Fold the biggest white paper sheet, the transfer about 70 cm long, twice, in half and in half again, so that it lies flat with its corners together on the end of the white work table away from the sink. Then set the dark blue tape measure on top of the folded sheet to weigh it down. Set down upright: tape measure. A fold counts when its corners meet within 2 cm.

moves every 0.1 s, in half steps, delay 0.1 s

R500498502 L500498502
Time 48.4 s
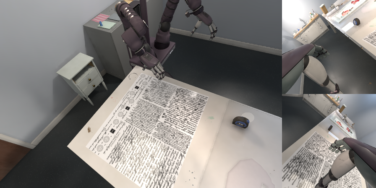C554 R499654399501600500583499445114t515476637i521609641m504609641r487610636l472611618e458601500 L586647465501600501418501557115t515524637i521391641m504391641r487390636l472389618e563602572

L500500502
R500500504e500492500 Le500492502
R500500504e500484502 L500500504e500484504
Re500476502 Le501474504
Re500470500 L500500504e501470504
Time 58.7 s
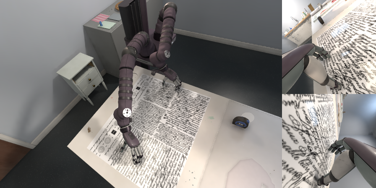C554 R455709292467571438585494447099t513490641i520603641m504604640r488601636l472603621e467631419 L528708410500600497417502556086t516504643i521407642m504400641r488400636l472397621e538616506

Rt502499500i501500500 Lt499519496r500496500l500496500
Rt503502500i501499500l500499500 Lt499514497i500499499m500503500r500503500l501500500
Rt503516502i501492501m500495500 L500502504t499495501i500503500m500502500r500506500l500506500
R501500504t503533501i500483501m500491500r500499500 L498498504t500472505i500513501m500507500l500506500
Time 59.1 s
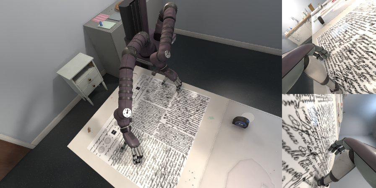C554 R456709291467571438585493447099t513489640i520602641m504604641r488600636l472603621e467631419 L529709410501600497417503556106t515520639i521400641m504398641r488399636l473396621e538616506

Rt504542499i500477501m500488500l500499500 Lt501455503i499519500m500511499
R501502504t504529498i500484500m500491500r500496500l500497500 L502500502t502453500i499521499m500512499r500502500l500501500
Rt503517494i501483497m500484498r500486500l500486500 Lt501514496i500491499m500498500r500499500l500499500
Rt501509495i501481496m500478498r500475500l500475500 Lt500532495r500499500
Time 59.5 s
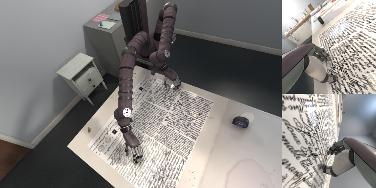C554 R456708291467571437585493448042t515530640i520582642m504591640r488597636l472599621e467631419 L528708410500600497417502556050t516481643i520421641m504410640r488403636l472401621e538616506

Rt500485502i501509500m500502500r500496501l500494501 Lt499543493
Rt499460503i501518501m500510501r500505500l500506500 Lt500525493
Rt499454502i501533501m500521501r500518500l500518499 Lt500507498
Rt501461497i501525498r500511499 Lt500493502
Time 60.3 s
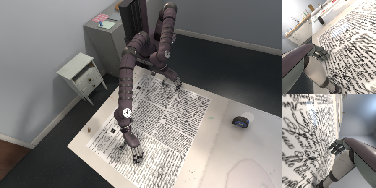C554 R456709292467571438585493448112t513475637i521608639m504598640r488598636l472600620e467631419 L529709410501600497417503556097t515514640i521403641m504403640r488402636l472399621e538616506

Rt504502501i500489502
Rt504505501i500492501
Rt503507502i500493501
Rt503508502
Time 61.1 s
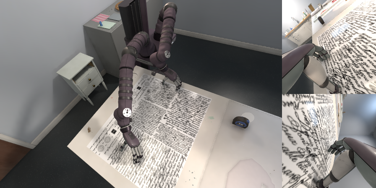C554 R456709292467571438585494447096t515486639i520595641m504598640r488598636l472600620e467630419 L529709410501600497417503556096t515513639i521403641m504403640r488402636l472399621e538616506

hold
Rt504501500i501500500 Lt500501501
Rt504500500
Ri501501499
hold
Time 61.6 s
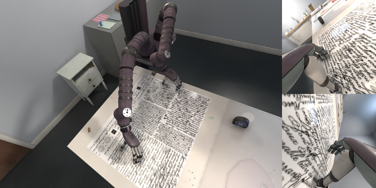C554 R456709292467571438585494447095t514487639i521596640m504598640r488598636l472600620e467630419 L529708410501600497417502556097t515514640i521403641m504403640r488402636l472399621e538616506

R501502504
R505502509i501501500 Lt500500499
R508502513i501502501
R512500520
R513500522t505500500
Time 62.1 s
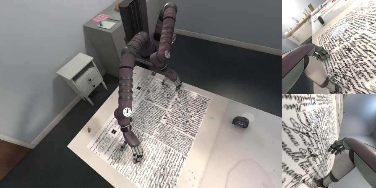C554 R456709293467570437585494447095t514487639i521597640m504598640r488598636l472600620e467629419 L529709410501600497417502556097t515514639i521403641m504403640r488402636l472399621e538616506

R513502522 Lt500499500
R513502522
R515500522
R515500524i501499500
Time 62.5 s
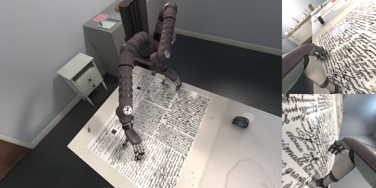C554 R458708296467570437585494448096t515487639i521598641m504598640r488598636l472600620e466626421 L529709410501600497417502556096t515514639i521403641m504403640r488402636l472399621e538616506

R513502522
R509502521
R510502517
R508502515
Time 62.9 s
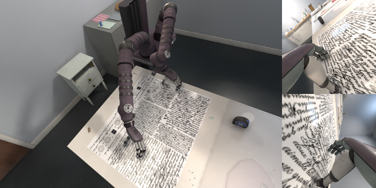C554 R460708299467570437585494448096t515487639i521598641m504598640r488598636l472600620e464623423 L529709410501600497417502556096t515513639i521403641m504403640r488402636l472399621e538616506

Rt505500500i500499500
hold
hold
L500492504
L500488504502502502500
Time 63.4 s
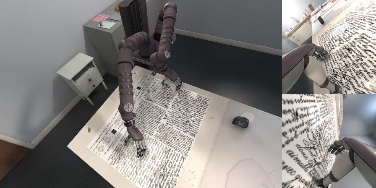C554 R461708300467570437585494448095t515487639i521597641m504598640r488598636l472600620e464621424 L529709410501600497417503556096t515513639i521403641m504403640r488402636l472399621e538616506

L497486506
L499488508501502504500
R501502510 L497490510
R500500516t506500500 L499492512
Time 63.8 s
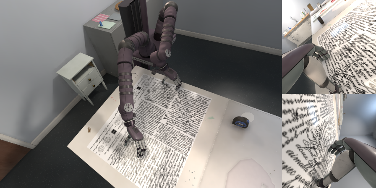C554 R461709300467570437585494448095t515487639i521597641m504598640r488598636l472600620e464621424 L529707411499600498418501557096t515513639i521403641m504403640r488402636l472399621e539615506

R497500522 L498496514
R495500526 L498496514
R494500530 L500496514
R492500531t505499500 L500494516
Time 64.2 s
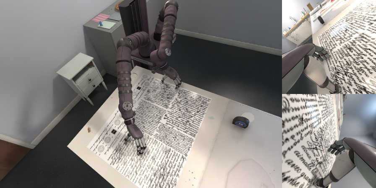C554 R460708304467571437585494448094t515488639i521597641m504598640r488598636l472600620e461619426 L528706413499600498418500557096t515513639i521403641m504403640r488402636l472399621e540613508

R492500533 L502496518e495488507
R492500533 L502496518
R494500534t504499500 L500498518
R494502532 L500498520
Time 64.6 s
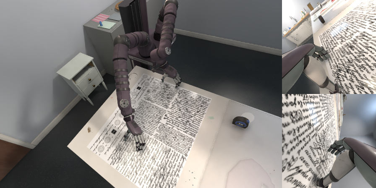C554 R459708308467571437585494448095t515488639i521597641m504598640r488598636l472600620e458616428 L529706415499600498418500557096t515513639i521403641m504403640r488402636l472399621e540610509

R494502530 L499498522
R495502528i500501500 L501498524
R495502526t504500500 L503496525
R495502522 L505498525
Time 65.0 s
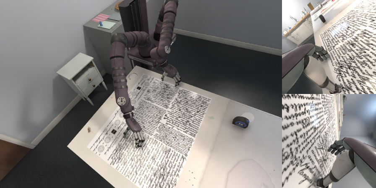C554 R458709313467570437585494448095t515488639i521598641m504598640r488598636l472600620e454614431 L529706419499600498418500557096t515513639i521403641m504403640r488402636l472399621e540608511

R496500516
Rt504499500i500499500
L500498504
hold
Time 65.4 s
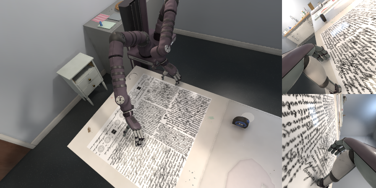C554 R458709315467571438585494448095t514488639i521598640m504598640r488598636l472600620e451613433 L529706421499600498418500557096t515513639i521403641m504403640r488402636l472399621e541606512

Ri501499500
hold
R500498504
R500496504i501499500
hold
R498496504
R497496506
R497498510i499500500
R499498512
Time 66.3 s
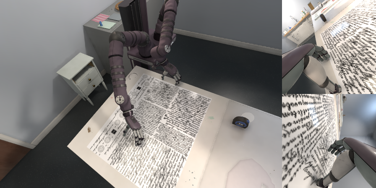C554 R458708315467571438585494448095t516488639i522597640m504598640r488598636l472600620e451613433 L529706421499600498418500557096t515513639i521403641m504403640r488402636l472399621e541606513

R498498516
R498498516
R496498518
R496498518
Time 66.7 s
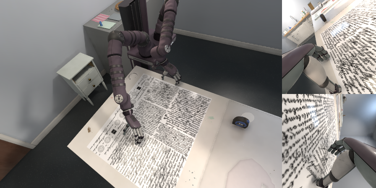C554 R457708318467571438585494448095t516488639i521597640m504598640r488598636l472600620e449612435 L529706421499600498418500557096t515513639i521403641m504403640r488402636l472399621e541606513

R496498520
R496498518
R494498517
R496498516
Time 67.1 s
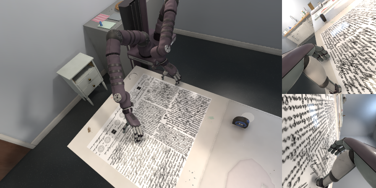C554 R457708320467571438585494448095t516488639i521597640m504598640r488598636l472600620e447611437 L529706421499600498418500557096t515513639i521403641m504403640r488402636l472399621e541606513

R496498514
hold
hold
hold
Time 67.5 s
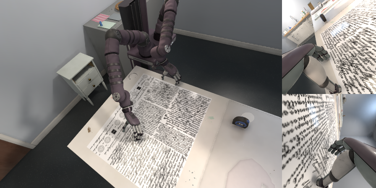C554 R456708322467571438585494448095t516488639i521597640m504598640r488598636l472600620e445611438 L529706421499600498418500557096t515513639i521403641m504403640r488402636l472399621e541606513

hold
Lt500505499i500494498m500497499
Lt500515496i500482493m500488496r500493498l500497499
Lt500526490i500472488m500480493r500483494l499487495
Lt500528484i500472486m500471487r500471487l498481491
Lt501519486i500482489m500480489l498478487
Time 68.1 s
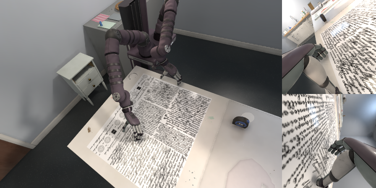C554 R456708322467571438585494448095t516488639i521597640m504598640r488598636l472600620e445611438 L529706421499600498418500557115t515534633i521380632m504387635r487390632l472391618e541606513

Lm500485491l498483488
Lt500503496r500491494l499488490
Ll499493493
Rt499499500 Lm500499499
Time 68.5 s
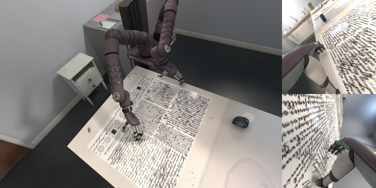C554 R456708322467571438585494448095t516488639i521597640m504598640r488598636l472600620e445611438 L529706421499600498418500557115t515548621i521367623m504367624r487367620l469368602e541606513

Rt499494500i500506499m500502500
Rt499483496i500518494m500512496r500507498l500503499
Rt500475490i500525490m500524491r500517494l499511496
Rt501474484i500525488m500527487r500529487l498524488
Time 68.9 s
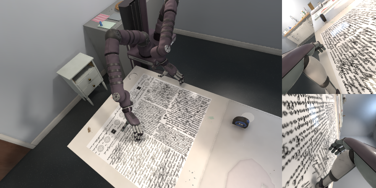C554 R456708322467571438585493448114t515476637i521609637m504605638r488602635l472602620e445611438 L529706421499600498418500557115t515548620i521367623m504367623r487366619l469368602e541606513

Rt500481485i500519489l498526484
Rm500513491l498516488
Ri500505496r500509494l499510491
hold
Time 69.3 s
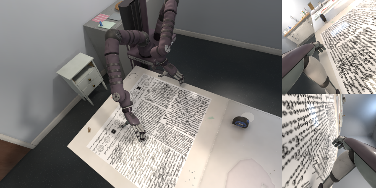C554 R456708322467571438585493448114t515452621i521633624m504632624r487630622l469631603e445611438 L529706421499600498418500557115t515548620i521367623m504367623r487366619l469368602e541606513

R500498502 L500498502
R497496496502500498500 L500498496
R496492487506500497500 L499498488
R493484477509500495500 L500500480500500498500
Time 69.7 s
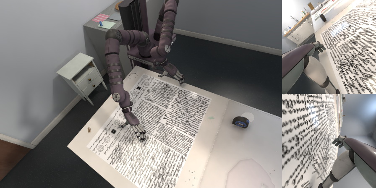C554 R456708321468572438585493448114t515452620i521634623m504633623r487634619l469634600e446611438 L529706421499600498418500557115t515548620i521367623m504367623r487366619l469368602e541606512

R492482471511500495500 L503502474
R488482466511502495500 L503502472
R486484464513502494500 L501504472500500498500
R487486462513502494500 L501506472
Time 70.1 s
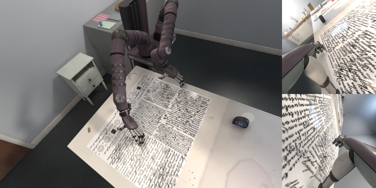C554 R454706316470576443585494447114t515452620i521634623m504633623r487634619l469634600e456610433 L530706416500600499418501557115t515548620i521367623m504367623r487366619l469368602e540610510

R485490460515500494500 L501508472500500496500
R487494460513500494500 L503510472
R487496460513502494500 L503510476500500496500
R489498462 L502512480
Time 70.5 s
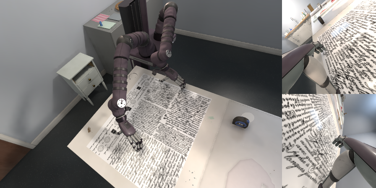C554 R452705308473582450584495447114t515452620i521634623m504633623r487634619l469634600e463616427 L530708410502600499418502557115t515548620i521367623m504367623r487366619l469368602e539615506

R488500464 L502512482
R490504467 L502514484
R490506470 L502514486
R491508475 L501514490
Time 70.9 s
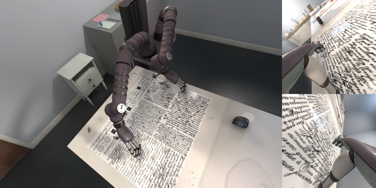C554 R450706302474584453584495446114t515452620i521634623m504633623r487634619l469634600e465625422 L531711407503600500418502557115t515548620i521367623m504367623r487366619l469368602e538620503

R493508479 L501514494
L500510498
hold
R498498502
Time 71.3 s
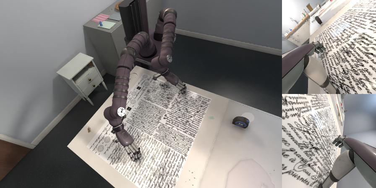C554 R449708298474584453584495446114t515452620i521634623m504633623r487634619l469634600e465632419 L531713405502600500418502557115t515548620i521367623m504367623r487366619l469368602e538623502

hold
hold
L500500502
L500502502
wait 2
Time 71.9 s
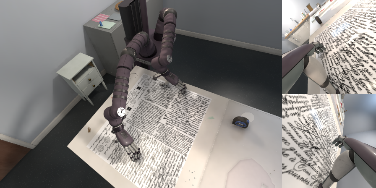C554 R449708298474584452584495446114t515452620i521634623m504633623r487634619l469634600e465632419 L531713405502600499418502557115t515548620i521367623m504367623r487366619l469368602e538623502

L497502508
L496502514
L494502519t501500499
L493502523
L493502527
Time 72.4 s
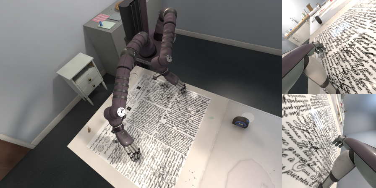C554 R449708298474584452584495446114t515452620i521634623m504633623r487634619l469634600e465632419 L531713406502600499418502557115t516548620i521367623m504366623r487366619l469368602e538622502

L494500530
L494500530502500500500
L492500529t499500501
L492500529m499501501
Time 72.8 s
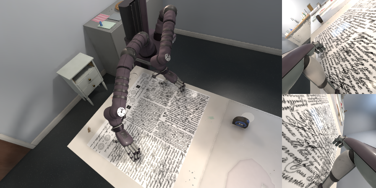C554 R449708298474584452584495446114t515452620i521634623m504633623r487634619l469634600e465632419 L530713410503600499418503557115t516548619i521367623m504366623r487366619l469368602e538619504

L492500529e491482511
L495500528t499500500
L495500528
L495500526
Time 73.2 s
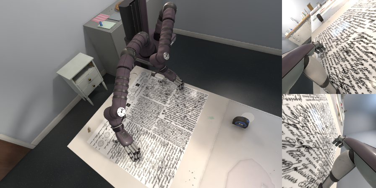C554 R449708298474584452584495446114t515452620i521634623m504633623r487634619l469634600e465632419 L529713415503600500418502557115t516548620i521367623m504366623r487366619l469368602e537614507

L493500523t499499500m500502501
L493500521
L496500520m500502502
hold
